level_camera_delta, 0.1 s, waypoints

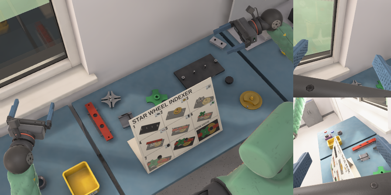R 288 1161 1014, -92 22 -33, -31 11 94, 110. L -395 1110 689, 6 7 100, 99 10 -7, 110. Base. Camera 1647, -1 84 54, 100 1 0

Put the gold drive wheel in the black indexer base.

R493504493498499494500 L500500500500500500500 B500501500
